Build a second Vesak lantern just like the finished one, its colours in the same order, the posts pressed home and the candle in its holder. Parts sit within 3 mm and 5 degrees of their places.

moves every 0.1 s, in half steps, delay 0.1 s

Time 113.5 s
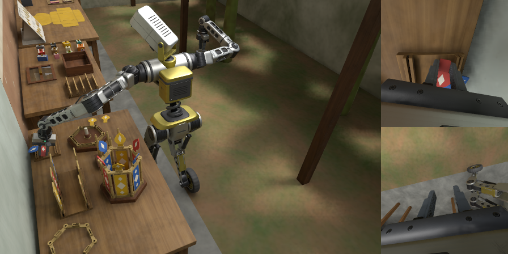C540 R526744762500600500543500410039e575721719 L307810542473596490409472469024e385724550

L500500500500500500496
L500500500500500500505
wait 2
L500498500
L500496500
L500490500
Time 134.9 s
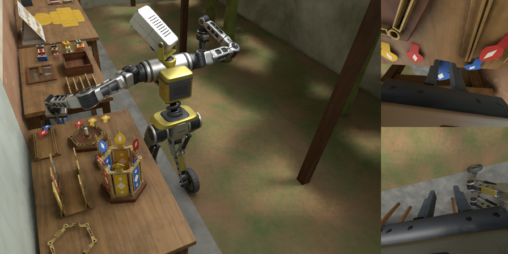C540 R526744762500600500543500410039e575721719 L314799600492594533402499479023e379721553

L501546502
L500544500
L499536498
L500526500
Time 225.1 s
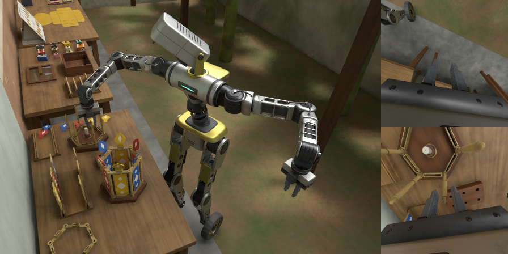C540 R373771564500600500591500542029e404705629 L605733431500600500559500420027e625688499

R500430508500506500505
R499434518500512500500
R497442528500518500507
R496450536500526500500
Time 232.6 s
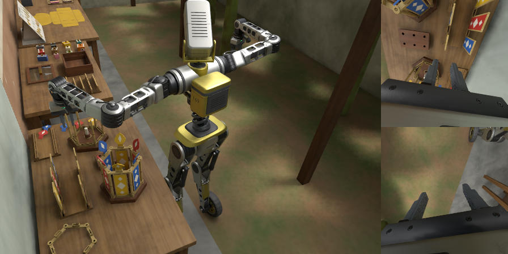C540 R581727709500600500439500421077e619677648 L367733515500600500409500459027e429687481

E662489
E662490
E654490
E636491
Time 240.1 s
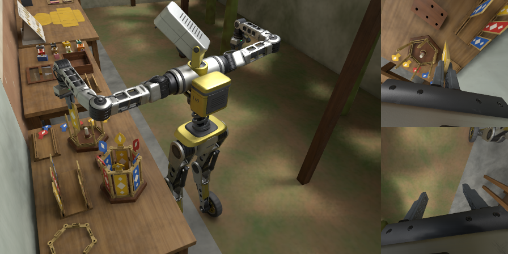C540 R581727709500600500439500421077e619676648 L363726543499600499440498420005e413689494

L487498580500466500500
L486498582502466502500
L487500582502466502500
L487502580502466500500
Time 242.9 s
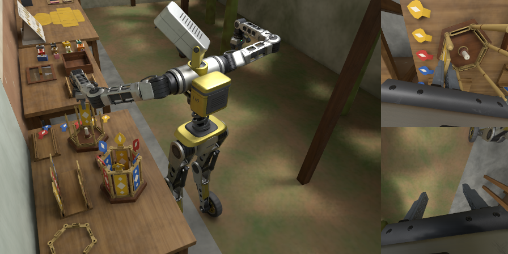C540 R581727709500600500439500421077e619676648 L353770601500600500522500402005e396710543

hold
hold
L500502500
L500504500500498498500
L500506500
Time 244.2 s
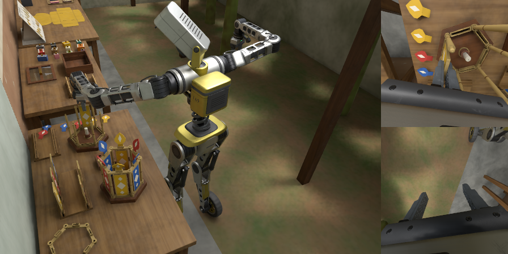C540 R581727709500600500439500421077e619676648 L353773601500600500523500403005e397711544

hold
L500504500
L500508500
L500510500
L500510500
L500510500
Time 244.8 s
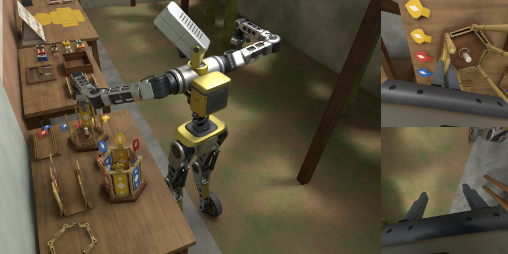C540 R581727709500600500439500421077e619676648 L353775601501600500523500403005e397712544

L500508500
hold
L500502500
hold
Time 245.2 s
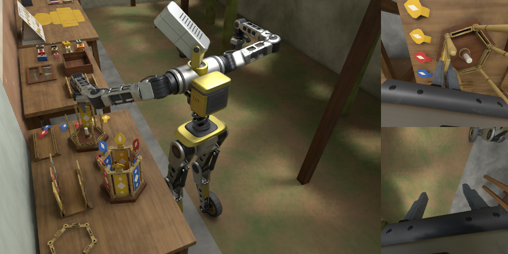C540 R581727709500600500439500421077e619676648 L353776601500600500523500403005e397712544

hold
hold
L500502498
L500504498
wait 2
L500502500500498500507
L500500500500500500514
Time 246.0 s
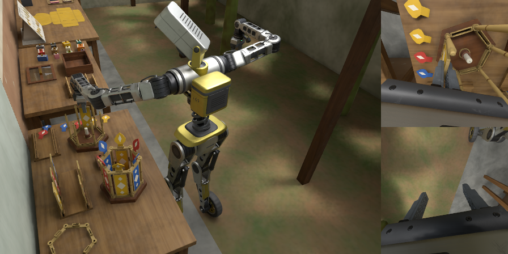C540 R581727709500600500439500421077e619676648 L354776601500600500523500403005e397712544

L500500500500500500507
hold
hold
L500500500500500500510
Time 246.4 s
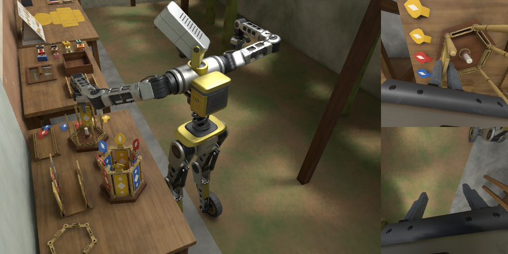C540 R581727709500600500439500421077e619676648 L354776601500600500523500403012e397712544

hold
hold
hold
hold
hold
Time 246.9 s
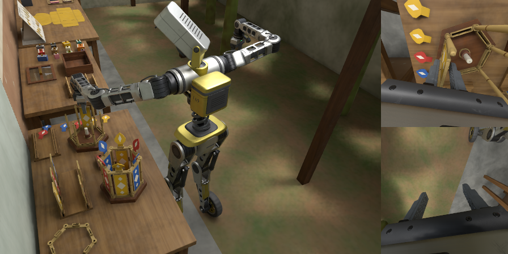C540 R581727709500600500439500421077e619676648 L354776601500600500523500403022e397712544

hold
L500492500
L500482500
L500466500
L500450502
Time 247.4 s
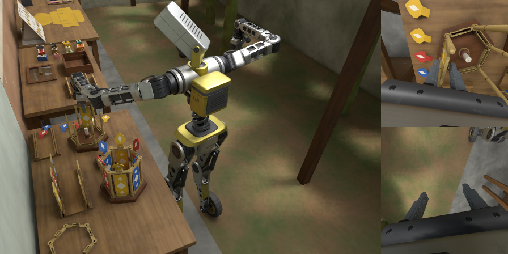C540 R581727709500600500439500421077e619676648 L354774601500600500523500403022e397712543

L500436500
L500432498
L499438484500506498500
L498452470500512498500
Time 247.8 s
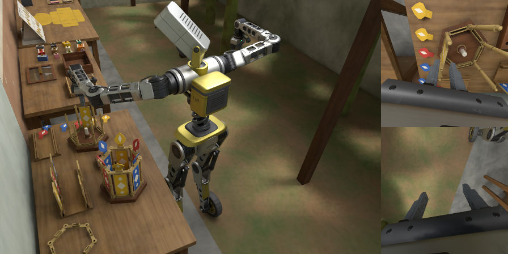C540 R581727709500600500439500421077e619676648 L354761600500600500523500403022e396708542

L494470446500520500500
L490484429500528500500
L489494414498532500500
L491498410498534500500
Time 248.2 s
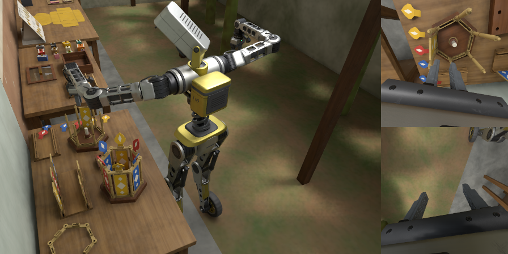C540 R581727709500600500439500421077e619676648 L352755588500600500506500400022e396704533

L490500408500534500500
L492500408500534500500
L490498408500534500500
L490498408498536500500
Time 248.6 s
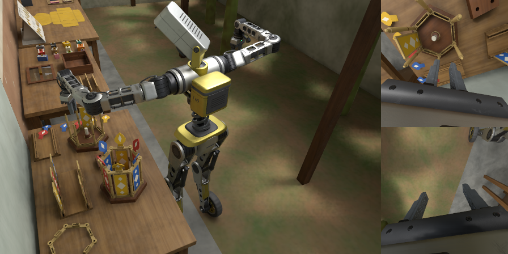C540 R581727709500600500439500421077e619676648 L350755568500600499481499402022e399701518

L491500410498536500500
L491500410500534500504
L491500410500534500500
L490500408498534500497
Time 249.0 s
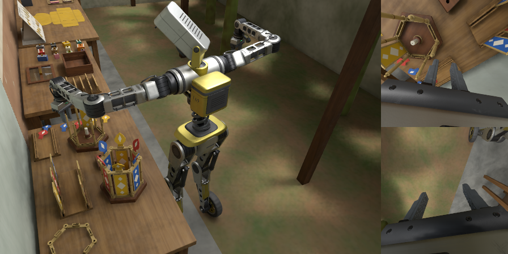C540 R581727709500600500439500421077e619676648 L348754549499600499457499410026e404696506

L491502410498534500500
L491500410500536500500
L491500410500536500500e523484471
L488500409498534500500
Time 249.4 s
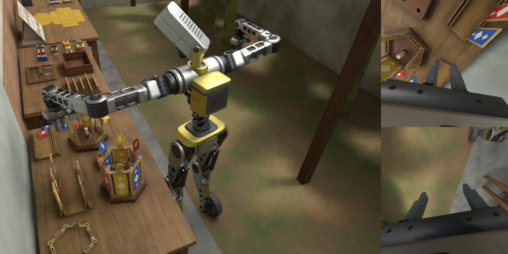C540 R581727709500600500439500421077e619676648 L346755530499600499435499424024e410691498

L489500411498534500500
L491500410500534500500
L491504414500534500500
L491510422498530500500
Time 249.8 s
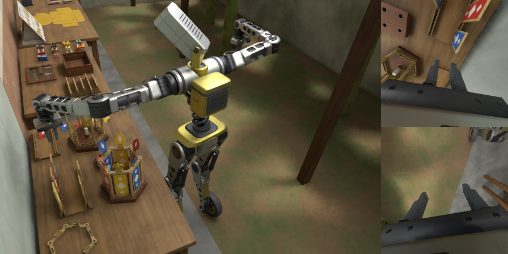C540 R581727709500600500439500421077e619677648 L344755511499600499418498442024e413688494

L493522442498522500500
L494536460498516500500
L498544480
L498546492
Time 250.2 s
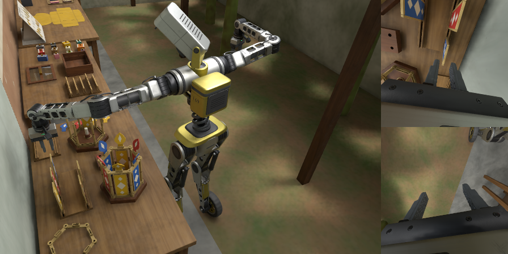C540 R581727709500600500439500421077e619677648 L343760499498600499410498456024e413688494

L498534498500500502500
L498522502
hold
hold
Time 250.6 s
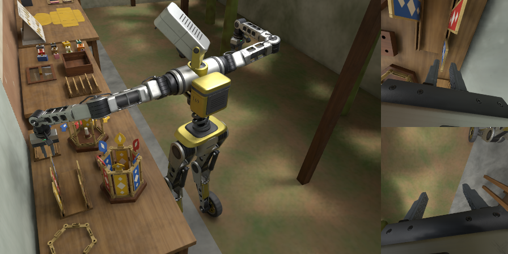C540 R581727709500600500439500421077e619677648 L342767499498600499410497456024e412690495

L500500500
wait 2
L502504500
L502510500
L502518498
L500526498
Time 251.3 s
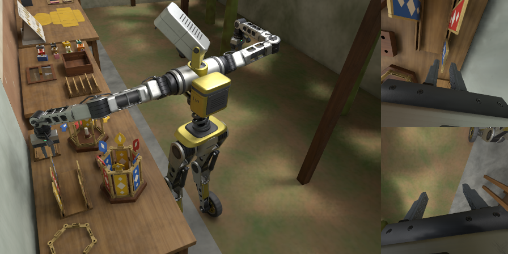C540 R581727709500600500439500421077e619677648 L343768499497600499410497456024e412690495

L500534498
L500536498
L500534498
L500526500
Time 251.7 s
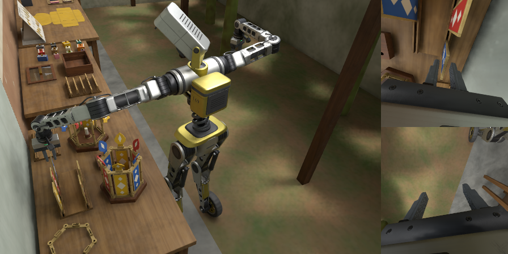C540 R581727709500600500439500421077e619677648 L343775499498600499410497456024e411692497

L500520500
L500512500
hold
hold
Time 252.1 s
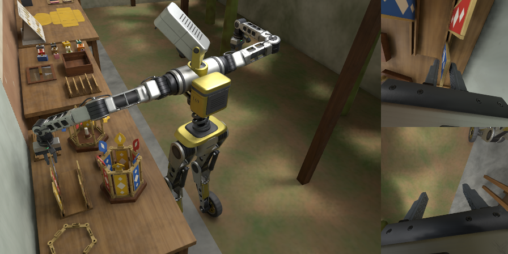C540 R581727709500600500439500421077e619677648 L343779499498600499410497456024e409694498

hold
L500500500500500500476
hold
hold
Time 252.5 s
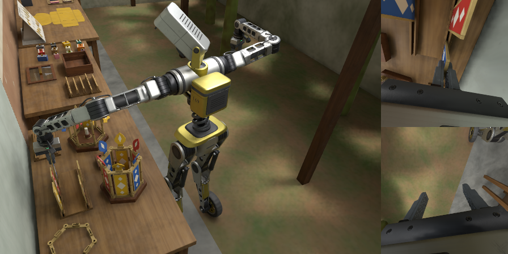C540 R581727709500600500439500421077e619677648 L342779499497600499410497456005e409694498

hold
hold
hold
hold
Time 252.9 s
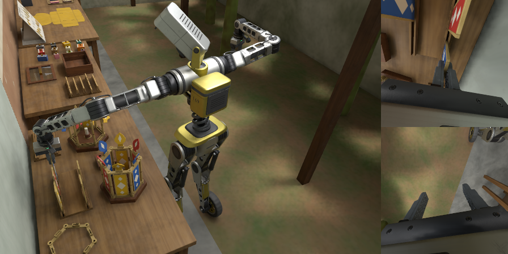C540 R581727709500600500439500421077e619677648 L343779499497600499410497456005e409694498

hold
L500496500
L500492500
L500482500
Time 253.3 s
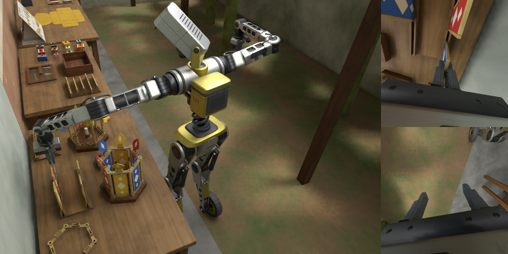C540 R581727709500600500439500421077e619677648 L343779499497600499410497456005e410694498

L500474500
L502462500
L502450500
L502434500
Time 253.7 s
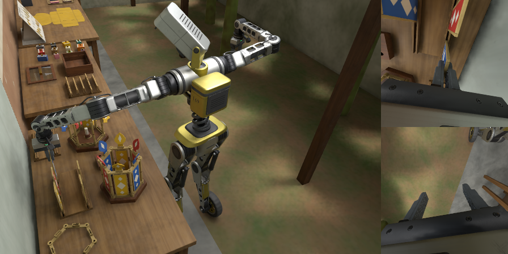C540 R581727709500600500439500421077e619677648 L343772498497600499410497456005e411692496

L502422502e518484478
L502410502
L500402502
L500400500
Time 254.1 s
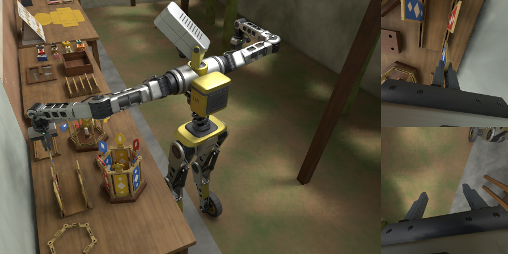C540 R581727709500600500439500421077e619677648 L343755499497600499410497456005e415688492

L500402502
L501408506
L501416514500504498500
L500434533500508498500
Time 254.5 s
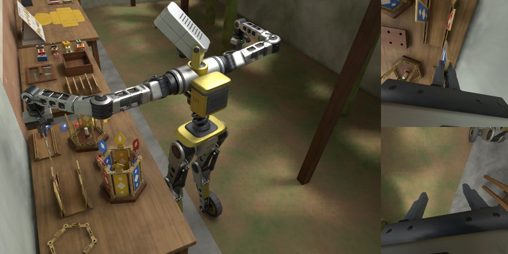C540 R581727709500600500439500421077e619677648 L343734499497600499410497456005e416686491

L498456553500514500500
L496480574500518500500
L495494587500520498500
L496500593500522498500
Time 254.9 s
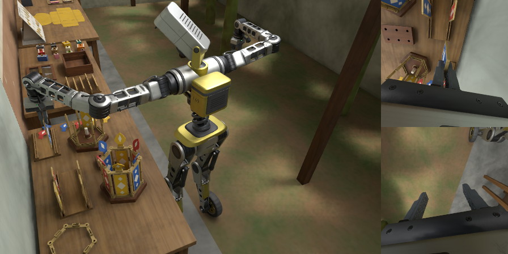C540 R581727709500600500439500421077e619677648 L343726512498600499406497466005e413687494

L496500593500522498500
L495500591500522500500
L493502591502522500500
L493502591502524500500
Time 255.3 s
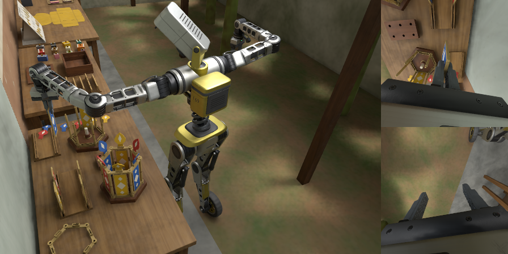C540 R581727709500600500439500421077e619677648 L342726531498600499402498481005e406692503

L495500591500524498500
L495500591500522500500
L495500591500522500500
L495500591500522500500
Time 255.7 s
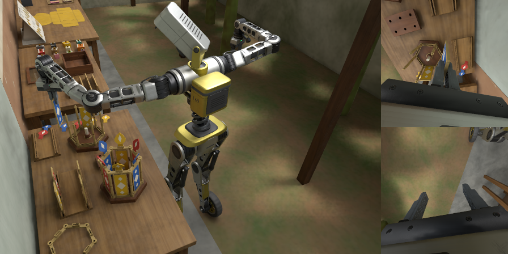C540 R581727709500600500439500421077e619677648 L341726550499600500400499498005e400697515

L495500591500522500500
L495500589500522500500e483494569
L495498589500522500500
L496500586500520500500
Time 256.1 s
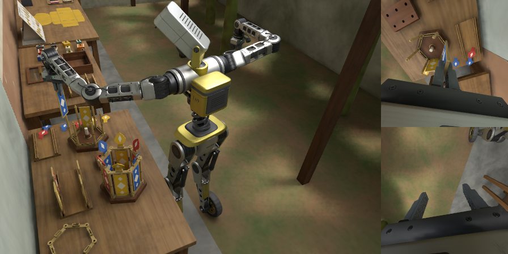C540 R581727709500600500439500421077e619676648 L340726569499600499401499515005e396697530

L497506580500520500500
L496516564500516500500
L497530545500512500500
L498548523
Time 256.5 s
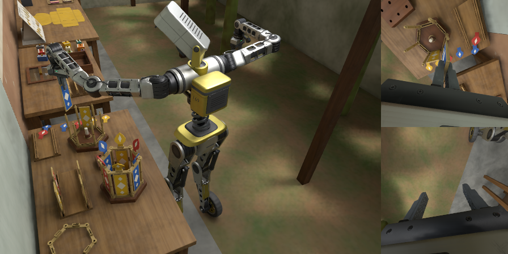C540 R581727709500600500439500421077e619676648 L339728585500600499404500527005e394696544

L500564508
L500578502
L500584502
L500586500
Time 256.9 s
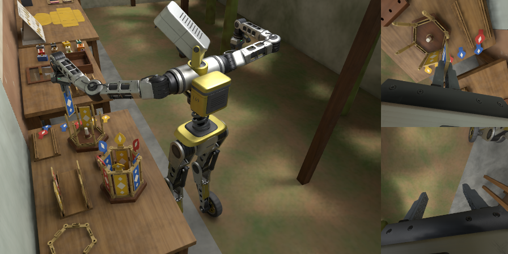C540 R581727709500600500439500421077e619676648 L339742587500600499404500529005e395702545

L500584498
L500582498
L500574500
L500560500
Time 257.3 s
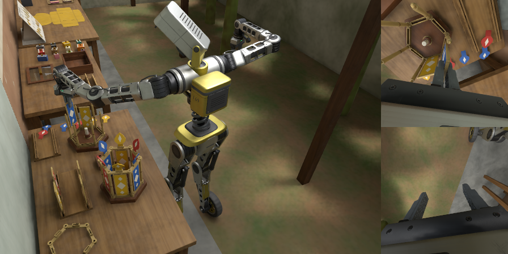C540 R581727709500600500439500421077e619676648 L339760587500600499404500529005e396709543

L500546500
L500532500
L500520500
L500512500
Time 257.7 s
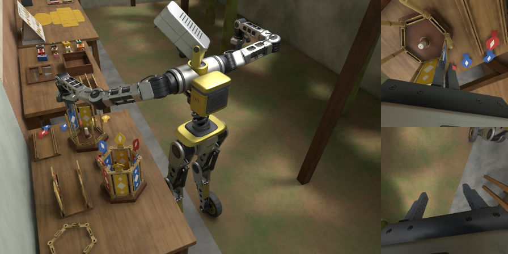C540 R581727709500600500439500421077e619676648 L339769587499600499404500529005e397713544

L500506500
hold
L500500500
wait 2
L500502500
L498504500
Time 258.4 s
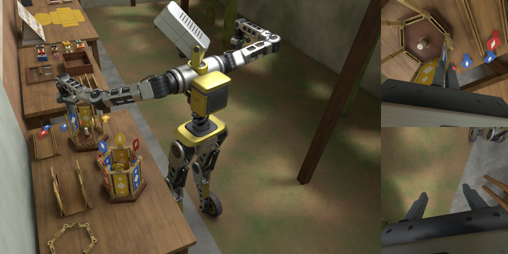C540 R581727709500600500439500421077e619676648 L339770587499600499404500529005e397714545

L498506500502500498500
L500508500
L500508498
L500510498
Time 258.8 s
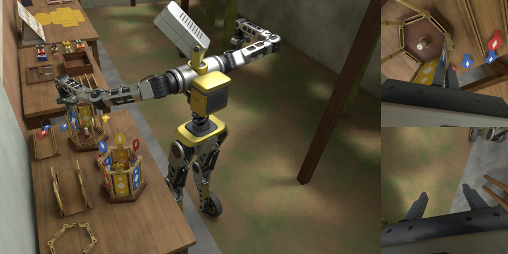C540 R581727709500600500439500421077e619676648 L339772587501600500404501529005e397714545

L500510500
L500512502
L500514500
L500514500
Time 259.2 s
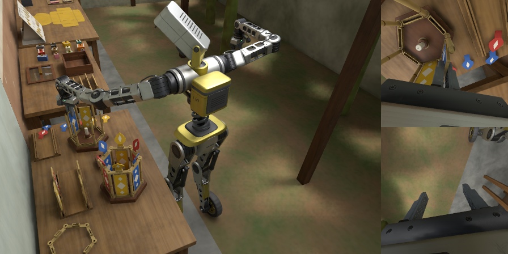C540 R581727709500600500439500421077e619676648 L339774587500600500404500529005e398715546

L500512500
L500508500
L500504500
hold
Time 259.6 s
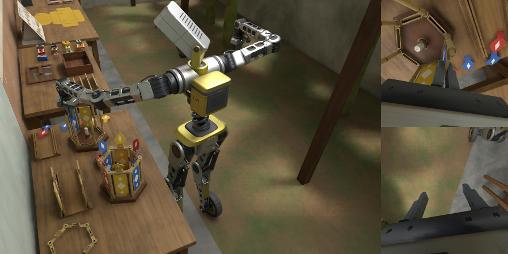C540 R581727709500600500439500421077e619676648 L339776587500600500404500529005e398715547

hold
L500502500500500500514
L500502500500500500506
L500500500
hold
